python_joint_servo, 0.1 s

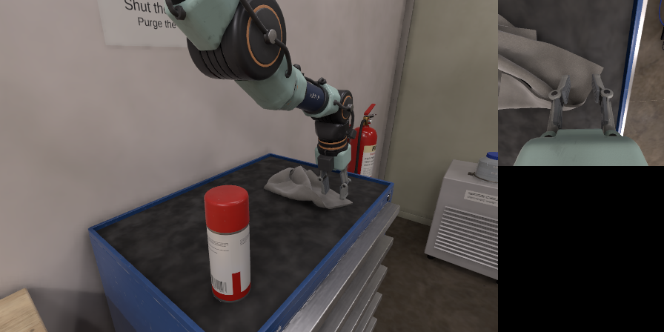R joints 1 41 33 0 -58 -1, 604 -6 36, 27 0 -96, 0 -100 0, 38. Torso joints 542. Base. Camera -19 -264 354, 70 62 -36, 66 -75 -2
arm.servo_j([0.011, 0.712, 0.579, 0.001, -1.017, -0.012])
arm.gripper.move(0.038)
torso.move(0.542)
base.move(0.000, 0.000, 0.000)

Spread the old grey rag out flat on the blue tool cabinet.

arm.servo_j([0.014, 0.696, 0.577, 0.002, -0.964, -0.015])
